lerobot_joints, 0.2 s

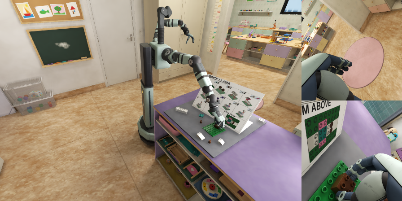R joints 132 71 -46 61 -4 -4 6, 208 -806 35, 2 1 -100, 18 -98 0, 26, tips 12 18 104, 19 57 105, 6 57 105, -9 36 47. L joints 158 38 40 102 56 -17 -32, 525 255 378, 0 0 -100, -100 0 0, 81, tips 13 10 103, 18 -89 104, 3 -89 105, -11 -90 102. Torso joints 747. Base. Camera -443 -1400 752, 22 81 -55, 96 -28 -3
{"right_j1.pos": 131.6, "right_j2.pos": 71.5, "right_j3.pos": -45.9, "right_j4.pos": 60.8, "right_j5.pos": -4.1, "right_j6.pos": -4.4, "right_j7.pos": 6.4, "right_grip.pos": 32, "right_thumb_x.pos": 12.1, "right_thumb_y.pos": 18.4, "right_thumb_z.pos": 104.3, "right_index_x.pos": 19.4, "right_index_y.pos": 56.7, "right_index_z.pos": 105.0, "right_middle_x.pos": 6.0, "right_middle_y.pos": 57.0, "right_middle_z.pos": 104.5, "right_ring_x.pos": -8.6, "right_ring_y.pos": 36.4, "right_ring_z.pos": 46.9, "left_j1.pos": 157.5, "left_j2.pos": 38.2, "left_j3.pos": 40.1, "left_j4.pos": 102.0, "left_j5.pos": 56.3, "left_j6.pos": -17.2, "left_j7.pos": -31.6, "left_grip.pos": 100, "left_thumb_x.pos": 12.6, "left_thumb_y.pos": 10.3, "left_thumb_z.pos": 103.3, "left_index_x.pos": 17.8, "left_index_y.pos": -89.0, "left_index_z.pos": 104.3, "left_middle_x.pos": 3.4, "left_middle_y.pos": -89.5, "left_middle_z.pos": 105.3, "left_ring_x.pos": -10.6, "left_ring_y.pos": -90.1, "left_ring_z.pos": 102.1, "t1.pos": 746.8, "forward.pos": 0.0, "left.pos": 0.0, "turn_left.pos": 0.0}

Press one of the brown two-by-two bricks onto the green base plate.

{"right_j1.pos": 131.8, "right_j2.pos": 71.5, "right_j3.pos": -46.2, "right_j4.pos": 61.0, "right_j5.pos": -4.3, "right_j6.pos": -4.4, "right_j7.pos": 6.4, "right_grip.pos": 16, "right_thumb_x.pos": 12.3, "right_thumb_y.pos": 17.3, "right_thumb_z.pos": 104.3, "right_index_x.pos": 19.5, "right_index_y.pos": 57.9, "right_index_z.pos": 105.1, "right_middle_x.pos": 6.7, "right_middle_y.pos": 57.1, "right_middle_z.pos": 104.7, "right_ring_x.pos": -8.6, "right_ring_y.pos": 36.5, "right_ring_z.pos": 46.9, "left_j1.pos": 157.6, "left_j2.pos": 38.3, "left_j3.pos": 40.1, "left_j4.pos": 102.0, "left_j5.pos": 56.3, "left_j6.pos": -17.2, "left_j7.pos": -31.6, "left_grip.pos": 100, "left_thumb_x.pos": 12.6, "left_thumb_y.pos": 10.3, "left_thumb_z.pos": 103.3, "left_index_x.pos": 17.8, "left_index_y.pos": -89.0, "left_index_z.pos": 104.3, "left_middle_x.pos": 3.4, "left_middle_y.pos": -89.5, "left_middle_z.pos": 105.3, "left_ring_x.pos": -10.6, "left_ring_y.pos": -90.1, "left_ring_z.pos": 102.1, "t1.pos": 746.9, "forward.pos": 0.1, "left.pos": 0.1, "turn_left.pos": 0.0}
